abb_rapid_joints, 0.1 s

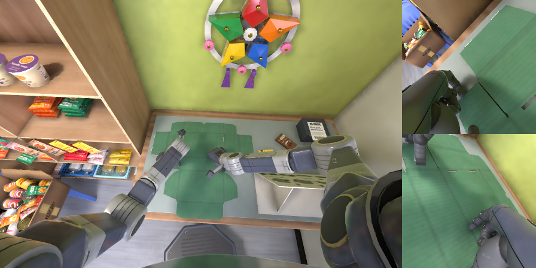R joints 37 50 -132 68 -5 -24 87, 445 -106 865, 0 0 -100, 90 43 0, 49, tips 14 2 124, 15 89 126, 6 44 74, -10 40 66, -21 39 60. L joints -16 25 -19 41 -18 -73 110, 469 109 851, -6 -19 -98, -31 -93 19, 31, tips 16 -16 107, 16 -81 107, 6 -44 74, -10 -40 66, -21 -39 60. Torso joints 840. Base. Head -6 57. Camera 96 -7 1688, 54 -5 -84, -10 -99 0
T_ROB_R: MoveAbsJ [37.4,50.3,-132.1,68.0,-4.8,-24.4,87.5], vmax, fine, tool0;
T_ROB_R: g_MoveTo 49.4;
T_ROB_R: Set_thumb [13.7,2.2,124.3];
T_ROB_R: Set_index [15.1,89.2,125.5];
T_ROB_R: Set_middle [6.0,43.9,74.3];
T_ROB_R: Set_ring [-9.8,40.3,66.0];
T_ROB_R: Set_little [-21.4,38.8,59.7];
T_ROB_L: MoveAbsJ [-15.7,25.3,-18.7,41.4,-17.9,-72.6,110.2], vmax, fine, tool0;
T_ROB_L: g_MoveTo 31.2;
T_ROB_L: Set_thumb [15.7,-15.9,107.0];
T_ROB_L: Set_index [15.6,-80.9,107.1];
T_ROB_L: Set_middle [6.3,-43.5,74.3];
T_ROB_L: Set_ring [-9.7,-40.4,66.0];
T_ROB_L: Set_little [-21.1,-39.1,59.5];
Set_torso [839.6];
Set_base [0.0,0.0,0.0];
Set_head [-5.7,57.2];

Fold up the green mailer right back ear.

T_ROB_R: MoveAbsJ [37.0,48.0,-131.3,64.6,-6.4,-23.0,87.9], vmax, fine, tool0;
T_ROB_R: g_MoveTo 49.3;
T_ROB_R: Set_thumb [18.4,5.6,125.1];
T_ROB_R: Set_index [16.0,95.6,125.0];
T_ROB_R: Set_middle [6.7,43.8,74.5];
T_ROB_R: Set_ring [-9.8,40.4,66.0];
T_ROB_R: Set_little [-20.5,38.8,59.9];
T_ROB_L: MoveAbsJ [-17.2,26.3,-18.7,39.9,-17.0,-72.6,111.0], vmax, fine, tool0;
T_ROB_L: g_MoveTo 30.5;
T_ROB_L: Set_thumb [15.7,-15.8,106.7];
T_ROB_L: Set_index [15.3,-78.8,107.5];
T_ROB_L: Set_middle [6.3,-44.0,74.3];
T_ROB_L: Set_ring [-9.7,-40.3,66.4];
T_ROB_L: Set_little [-21.0,-39.1,59.9];
Set_torso [838.0];
Set_base [-0.1,0.1,0.0];
